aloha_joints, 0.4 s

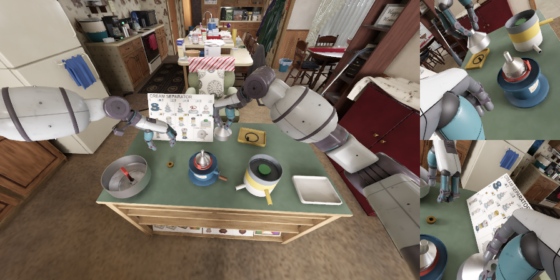R joints 78 38 -49 108 65 -77 6, 709 -59 1046, 0 1 -100, 65 76 1, 19, tips 23 37 153, 29 73 154, 5 80 155. L joints 120 62 -115 108 110 -39 -35, 654 228 963, 0 0 -100, -38 92 0, 60, tips 21 -18 153, 30 -98 154, 6 -98 155. Torso joints 491. Base. Head 0 45. Camera 191 0 1459, 71 0 -71, 0 -100 0
[2.096, 1.080, -2.004, 1.884, 1.912, -0.685, -0.603, 0.50, 0.021, -0.018, 0.153, 0.030, -0.098, 0.154, 0.006, -0.098, 0.155, 1.362, 0.663, -0.862, 1.891, 1.138, -1.341, 0.111, 0.16, 0.023, 0.037, 0.153, 0.029, 0.073, 0.154, 0.005, 0.080, 0.155, 0.491, 0.000, 0.000, 0.000, 0.002, 0.784]

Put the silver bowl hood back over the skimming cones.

[2.097, 1.081, -2.004, 1.885, 1.911, -0.685, -0.603, 0.50, 0.021, -0.018, 0.153, 0.030, -0.098, 0.154, 0.006, -0.099, 0.155, 1.378, 0.606, -0.889, 2.021, 1.078, -1.418, 0.278, 0.03, 0.023, 0.057, 0.147, 0.029, 0.063, 0.150, 0.006, 0.069, 0.151, 0.491, 0.000, 0.000, 0.000, 0.002, 0.784]
